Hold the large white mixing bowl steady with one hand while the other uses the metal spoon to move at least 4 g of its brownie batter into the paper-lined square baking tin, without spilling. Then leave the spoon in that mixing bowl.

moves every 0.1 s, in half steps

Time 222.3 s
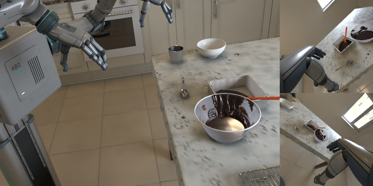C532 R451580427501600500600499501093t515490622i521603619m504605623r487605619l472601598e379542352 L504589522500600500400500500093t515510622i521397619m504395623r487394619l472398598e431595571

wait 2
Li501500500r500508502l500502501
Li502500500m501500500r500536501l501519507
Li502500500m502500500r501558485l504543503
Lr503561464l508560482
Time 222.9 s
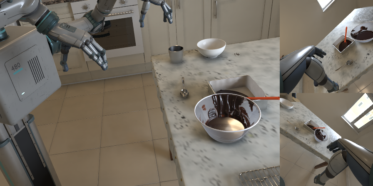C532 R451580427501600500600499501093t515490622i521603619m504605623r487605619l472601598e379542352 L504589522500600500400500500093t515510622i523397619m505395623r487429620l473418605e431595571

Lr504539462l509549468
Lr503516472l506526473
hold
Rt500501500i500499500m500499500r500499500l500499500 Lt500499500i500501500m500501500l502502493
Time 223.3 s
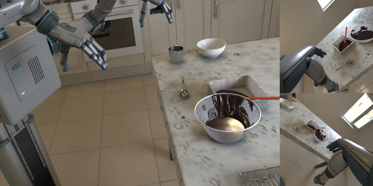C532 R451580427501600500600499501093t515490622i521603619m504605623r487605619l472601598e379542352 L504589522500600500400500500093t515510622i523397619m506395623r491468581l480467576e431595571

R507506501t500505501i500498501r500496500l500497502 L503504500t500495501i500502501m500503501r500501497l502501495
R520514502500498497500t501519503i500491503m500495501r500494500l500496502 L506512500t500480502i500508502m500510501r500502496l502501496
R541526504501496493500t500504500i500497501m500495500l500498501 L513524501499502499500t500496500i500503501m500504500r500500499l501500499
R562538505501496487500t500501499i500496501m500495500r500496500l500498501 L518538501t500499499i500502501m500503499
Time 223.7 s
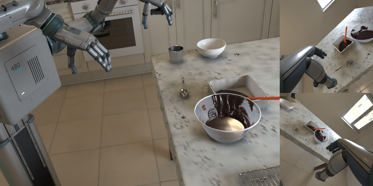C532 R456583427503600501600497502082t515502624i521597621m504601623r488600620l472598600e381543353 L506591522500600500400500501081t515498624i523402621m506402624r492469578l482468570e430597571

R577548507501494484500t500501498i500496501m500491499r500496500l500495502 L521546501499502499500t500502498i500506501m500502499
R585554507501494484500t500502499m500495500r500494500 L524552501497502497500t500498499i500507502m500505500
R586554508501494484500t500509500i500491502m500490500r500490500l501496502 L526552502497502497500t500496500i500508502m500505500
R586554508503494483500t500506500i500498500m500498500r500494500l501496502 L524552501497502497500t500494500i500507501m500506500
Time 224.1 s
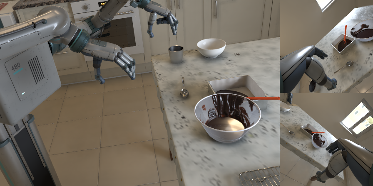C532 R474594429514599502599486507075t515502622i521592622m504593623r488593620l472593602e392547355 L511602523502600498400502502077t515499622i523408622m506406623r492468579l482468571e428602570

R588556507503492483500t500517499i500493501m500495500r500496500l500496502 L523552502497502497500t500493501m501500500r500500499
R588556507503492483500t500507500i500494501m500494500r500495500l500497501 L524552501t500488500i500509501m500505500r500501497l501500498
R586554508501494482500t500506500i500489501m500488500r500490500l500490503e554544513 L526550502497502497500t500497500i500506500m500506500r500500499l501500500
R588556507501494482500t500503500i500495500m500489500r500490500l500490503e555550515 L526552502t500493500i500506500m500512500
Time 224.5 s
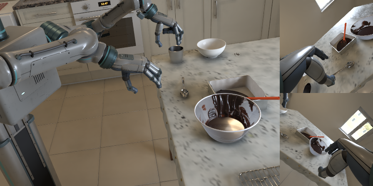C532 R493606431525597504596474512055t515514622i521584623m504585623r488585620l472588605e404555358 L516613523503600496400503504060t515489622i523418623m506411623r492469577l482468570e426606570

R588556507501494484500t500504500i500493500m500490500r500490500l500489503e553552517 L524552501496502499500t500494500i500507500m500512500
R588554507503494483500t500504500i500494500r500495500l500495501 L524552501497502497500t500493500i501504500m500512500
R584556508503494483500t500505500i500493500m500495500r500495500l501495501 L524550501497502497500t500494500i500508500m500507500
R579558507501494484500t500501499i500499499m500496499 L523550502497502497500t500494500i500507500m500506500
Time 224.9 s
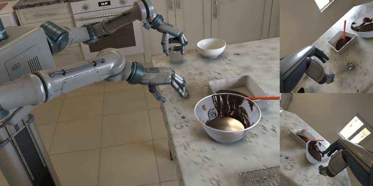C532 R513618433536593507592464516041t515519622i521576623m504575623r488576620l472577607e415566363 L522625523504600494400504505044t515483622i524424623m506425623r492468578l482468571e425609570

R567558506501496487500t501516496i500493499m500493499 L523552502497502497500t500493500i500507500m500506500
R551558505500498492500t500502500i500498500m499500500 L524552501497502497500t500493500i500506500m500506500
R533550504500498494500t500509498i500492499m500498499e521550515 L523552502497502497500t500496500m500505500
R520534502t499494501i500502500m500503500 L518552501t500495500
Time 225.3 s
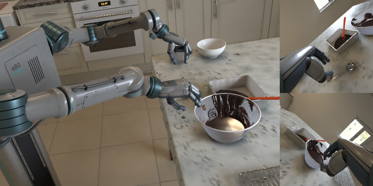C532 R524630435541591508589458518029t516527621i521571623m504571622r488574620l473575608e421576368 L527636524505599492400506507029t515475623i524433623m506432623r492468578l482468571e424610569

R508520500t499495501i500502500 L511554500499502499500t500493498i500504499m500504499r500501499l500500499
L506554500t500497500i500500499m500501500r499500500l500499500e494514497
R500500500m500501501 L501552501i500499500e493518496
L500550500t500501500m500499500e493516496
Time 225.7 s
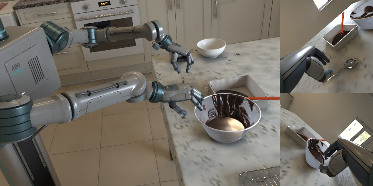C532 R525633435541591508589458518036t515522622i521573623m504573622r488574620l473575608e422579368 L529648524506599491400506507023t515471622i523434623m506434623r491469578l481468570e423612569

L500542500
L500528500
L500516500
hold
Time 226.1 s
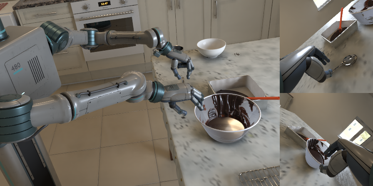C532 R525632435542591508589458518036t515522622i521573623m504573623r488574620l473575608e422579368 L529655524506599491400507507024t515471622i523433623m506433623r491468578l481467570e423613568

hold
hold
hold
R508514500 L500510500
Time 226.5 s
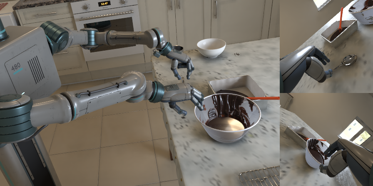C532 R525632435541591508589458518036t515522622i521573623m504573623r488574620l473575608e422579368 L529655524506599491400507507024t515472622i523433623m506433623r491468578l481467570e423613568

R516528501 L500522500
R521542501 L500532500
R523546500 L500536500e496512496
R520542500 L500530500
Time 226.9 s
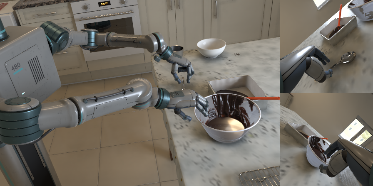C532 R529640435541591508589458518036t515522622i521573623m504573623r488574620l473575608e424584371 L529661524506599491400507507024t515472622i523433623m506433623r491468578l481467570e422614568

R516532501 L500520500
R509524503 L500514500
R506518503 L500512500
R503510500 L500506500
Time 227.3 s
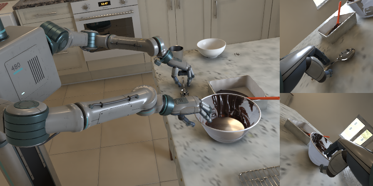C532 R532646436541591508589458518036t515522622i521573623m504573623r488574620l473575608e426588374 L529664524506599491400507507024t515472622i523433623m506433623r491468578l481467570e422615567

R501502499
hold
Lt500501501
Rt500501500m500499500r500497500l500498500 Li500501500
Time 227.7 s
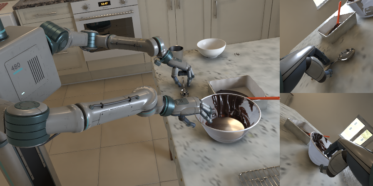C532 R532647435541591508589458518036t515522622i521573623m504573623r488574620l473575608e426588374 L529664524506599491400507507023t515471622i523433623m506433623r491468578l481467570e422615567

Rt501505499i500498500m500498499 Lt500496499i500504499m500502499r501501499l501500500
Rt500505500i500496500m500495500r500495500l500496500 L500500500t501492498i500506499m500504499r501501496l502501497
Ri500496500m500495500r500494500l500494500 Lt501489497i499506499m500506499l502501496
Rt500503500i500496500m500495500r500494500l500494500 Lt501491497m500504499r500501496
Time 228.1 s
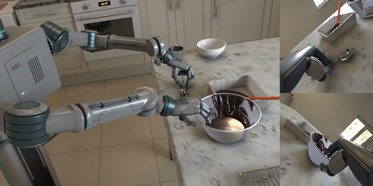C532 R532647435541591508589458518028t515526622i521569623m504569623r488568620l473571608e426588374 L529664524506599491400507507012t516465620i523438622m506437622r492469576l482468568e422615567

Rt500504500i500496500m500495500r500494500l500494500 Lt500494498i500503499m500504499r500501496l502501496
Ri500496500m500495500r500494500l500495500 Lt499503502i501500500m500502501r499499503l499499504
Rt500503500i500496500m500495500r500494500l500496500 Lt499508503i501495501l499499505
Rt500504500i500496500m500495500r500494500l500496500 Lm500502501
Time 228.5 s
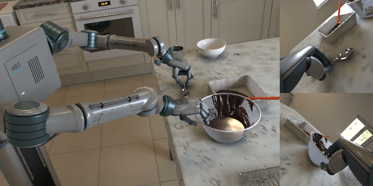C532 R532646435541591508589458518019t515530622i521565623m504563623r488561620l473564608e426588374 L529664524506599491400507507010t516464621i524439622m506440622r491469577l482468569e422615567

Rt500504500i500495499m500495500r500494500l500496500 Li500495501m500503501r500500501
Rt500504500i500495499m500495500r500494500l500496500 Lm500504500
Rt500504500m500495500r500499499l500501500 Li500499500m500504500
Rt500504500i500499500m500495500 Lm500505500
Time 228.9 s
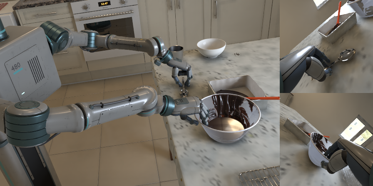C532 R532646435542591508589458518008t515535622i521559622m504557623r487556620l473560608e426588374 L529664524506599491400507507014t515468622i524434623m506444623r491469578l482468570e422615567

Rt500504500m500495500 Lm500504500
Rt500504500m500496500 Lt500496499i500502499m500500499
Rt500502500i500496499m500499500 Lt501491497i499505499m500501498r500501496l501500498
Rt500499500 Lt501487496i499507499m500504497l502501496
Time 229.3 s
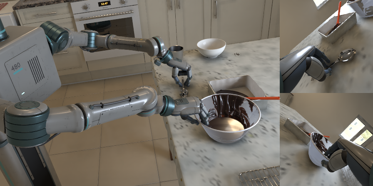C532 R532646435541591508589458518003t515537622i521558622m504553624r488557619l473563608e426588374 L529664524506599491400507507011t515466621i523436622m506446622r491469578l482468570e422615567

Ri500496499 Lt501490497r500501496
Ri500497499 Lt500495499m499507497r500501496l502500496
Lt500496499m500502499r500501496l502500496
Ri500498500 Lt500496499i500501500m500502500r500501496l501501496
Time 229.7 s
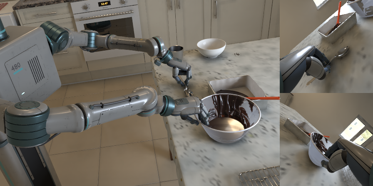C532 R532646435541591508589458518002t515536622i521554621m504554623r488557619l473563608e426588374 L529664524506599491400507507000t516459619i523442622m506450620r491470573l483469564e422615567

Li500501500r500501496l501501496
Ri500501501 Lt499502503i501499500m500499502r500498506l498498508
Rt500504499m500498499 Lt499507503
Rt501508497i500498499m500497498
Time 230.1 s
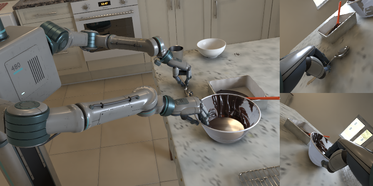C532 R532646435541591508589458518002t515537622i521554621m504553623r488557619l473563608e426588374 L529664524506599491400507507000t516460621i523441622m506449622r492469577l482468568e422615567

Rt501512496i500496499m500495498r500499500
Rt501512496i500495499 Li500499501
Rt501511496m501495498 Lt500499500i500496501
Rt501511496m501494498r500498499 Lt500494498m500502499r500501498l501500500
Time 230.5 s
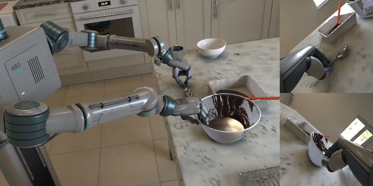C532 R532647435541591508589458518000t515539622i522553621m504553623r487557619l473563608e426588374 L529664524506599491400507507006t515464622i524439623m506448623r491468579l481467570e422615567

Lt500495500i500502500m500501500r500500499
Ri499496499 Lt500497500i500505499
Rr500499500 Lt500502501i500505499m500499500l500500501
Li500505499
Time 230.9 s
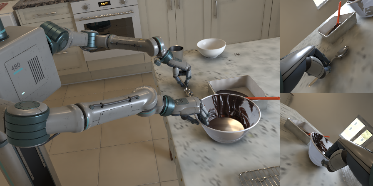C532 R532647435541591508589458518000t515539622i521552620m504552624r487556619l473563608e426588374 L529664524506599491400507507002t515461622i524442622m506448623r491468578l482467570e422615567

Li500505499
Li500505499
Lt500495498i499500500m500501499
Lt501490497i499501500m500504499r500501497l501500498
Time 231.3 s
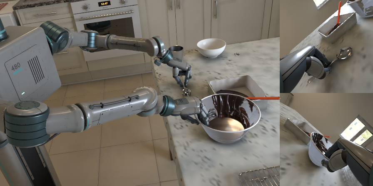C532 R532647435541591508589458518000t515539622i521552620m504552624r487556619l473563608e426588374 L529664524506599491400507507001t515463622i524446621m506448622r491468578l482468570e422615567

Lt501487495i499503499m499506498r500501496l502501496
Li499505498m499505498r500501496
Li499506498r500501496l502501496
Lt501491497i499503499r500501496l501501496
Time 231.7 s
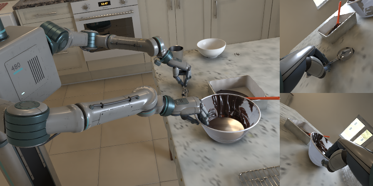C532 R532647435541591508589458518000t515539622i521552620m504552624r487556619l473563608e426588374 L529664524506599491400507507000t515457620i523447620m506450622r492469574l483469566e422615567

Lm500504498r500501496l501501496
Lr500501496l501501496
Lt501494497m500503498
Lt500498499i500501500m500501500r500500501l500500501
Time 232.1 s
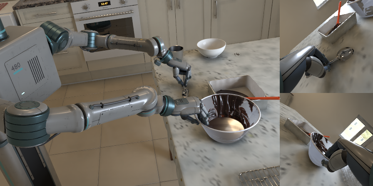C532 R532647435541591508589458518000t515539622i521552620m504552624r487556619l473563608e426588374 L529664524506599491400507507000t516457621i523447621m506450622r492471570l483470561e422615567

Lt500501500i500499500m500499500
Lt500503500i500497501m500497500r500499502
Ll500499501
hold
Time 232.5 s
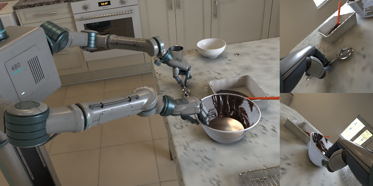C532 R532647435541591508589458518000t515539622i521552620m504552624r487556619l473563608e426588374 L529664524506599491400507507000t516459621i523444621m506447622r492470572l483470563e422615567

hold
Ll500500501
Lt500504500i500496501m499493500r500500501
L503498500t500505501i501495501m500492501r500500503l500500504
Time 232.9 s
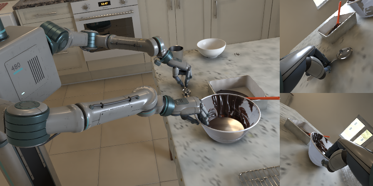C532 R532647435541591508589458518000t515539622i521552620m504552624r487556619l473563608e426588374 L529664524506599491400507507002t516461621i523443622m506445622r492470573l483469564e422615567

Lt500506501i501494501m500492501r499499503l500499505
L503500500t500507501i501495501m501493501r499499503l500499505
Li500496500r500499502l500499504
Lm500497500
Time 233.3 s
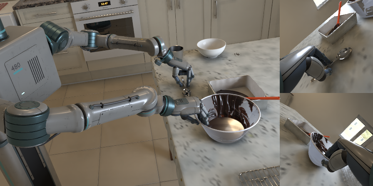C532 R532647435541591508589458518000t515539622i521552620m504552624r487556619l473563608e426588374 L529664524506599491400507507017t515468622i524436623m506436623r491469577l482469568e423615567

Lr500500501l500499502
hold
hold
Ri500498499m501494497r501498499
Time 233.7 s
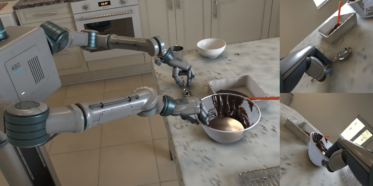C532 R532647435541591508589458518000t515539622i521552620m504552624r487556619l473563608e426588374 L529664524506599491400507507020t515470622i524435623m506435623r491468579l482468570e423615567

hold
hold
hold
hold
